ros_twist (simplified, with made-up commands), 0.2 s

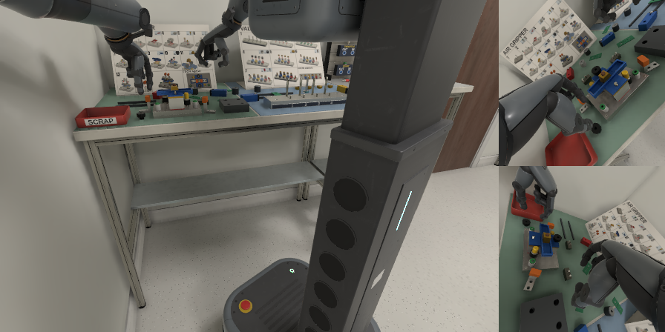R 511 -28 987, 1 1 -100, 89 46 1, 21, tips 17 21 108, 26 72 109, 6 44 75, -13 40 67. L 530 210 945, 0 1 -100, -81 58 1, 21, tips 17 -20 124, 26 -73 125, 6 -44 74, -13 -40 66. Base. Camera -278 454 1104, 68 -55 -48, -63 -78 1

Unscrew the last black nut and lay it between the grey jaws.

right_twist: {linear: {x: 0.000, y: 0.000, z: 0.000}, angular: {x: 0.00, y: 0.00, z: 0.00}}
right_gripper: {position: 0.020}
right_thumb: {thumb_x: 0.000, thumb_y: 0.000, thumb_z: 0.000}
right_index: {index_x: 0.000, index_y: 0.000, index_z: 0.000}
right_middle: {middle_x: 0.000, middle_y: 0.000, middle_z: 0.000}
right_ring: {ring_x: 0.000, ring_y: 0.000, ring_z: 0.000}
left_twist: {linear: {x: 0.015, y: -0.075, z: 0.057}, angular: {x: -0.01, y: 0.02, z: -1.40}}
left_gripper: {position: 0.022}
left_thumb: {thumb_x: 0.000, thumb_y: 0.000, thumb_z: 0.000}
left_index: {index_x: 0.000, index_y: 0.000, index_z: 0.000}
left_middle: {middle_x: 0.000, middle_y: 0.000, middle_z: 0.000}
left_ring: {ring_x: 0.000, ring_y: 0.000, ring_z: 0.000}
cmd_vel: {linear: {x: 0.000, y: 0.000}, angular: {z: 0.00}}
